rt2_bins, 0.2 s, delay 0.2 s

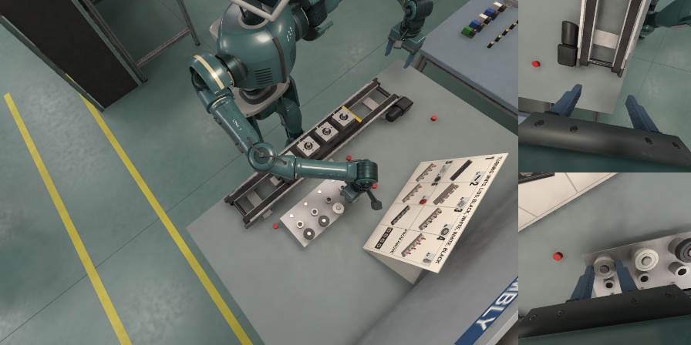R 585 -60 973, 0 0 -100, 0 -100 0, 38. L 320 430 1071, 0 0 -100, -100 0 0, 80. Base. Camera 682 -410 1943, -37 15 -92, 62 77 -13

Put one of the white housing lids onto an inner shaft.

0 127 129 155 128 128 128 196 128 128 128 128 128 128 70 128 128 128
